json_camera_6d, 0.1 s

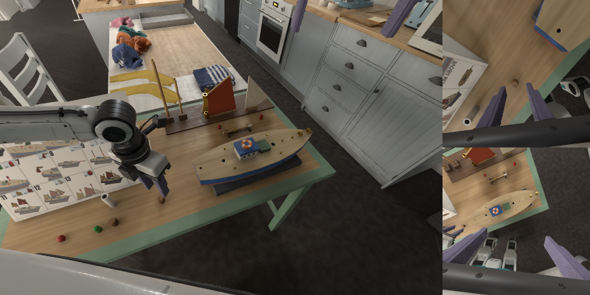R 190 -193 285, 0 63 77, 99 13 -10, 128. L -185 117 526, 1 63 78, 91 31 -26, 44. Base. Head 9 51. Camera 572, 0 -63 -77
{"right": {"position": [0.190, -0.193, 0.285], "rotation": [0.163, -0.764, 0.624, 0.987, 0.127, -0.102], "gripper": 0.128}, "left": {"position": [-0.185, 0.117, 0.526], "rotation": [0.405, -0.711, 0.575, 0.914, 0.311, -0.259], "gripper": 0.044}, "base": [0.000, 0.000, 0.000], "head": [0.164, 0.885]}

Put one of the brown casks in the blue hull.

{"right": {"position": [0.190, -0.193, 0.285], "rotation": [0.163, -0.764, 0.624, 0.987, 0.127, -0.103], "gripper": 0.128}, "left": {"position": [-0.190, 0.129, 0.540], "rotation": [0.405, -0.712, 0.574, 0.914, 0.312, -0.257], "gripper": 0.044}, "base": [0.000, 0.000, 0.000], "head": [0.164, 0.885]}
